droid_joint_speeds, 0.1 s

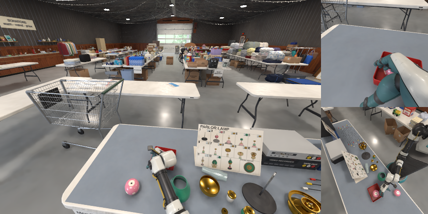R joints 19 0 83 3 -53 46, 601 -195 856, 30 49 -82, 83 -56 -3, 96, tips 15 -9 124, 21 100 126, 4 103 125, -13 104 122, -27 101 104. Torso joints 399. Base. Camera 81 -39 1530, 81 -35 -47, -40 -92 0

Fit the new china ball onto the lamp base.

[-0.04, 0.06, 0.12, 0.70, -0.18, -0.76, 0.01, 0.000, 0.000, 0.000, 0.000, 0.000, 0.000, 0.000, 0.000, 0.000, 0.000, 0.000, 0.000, 0.000, 0.000, 0.000, 0.000, 0.000, 0.000, 0.00]
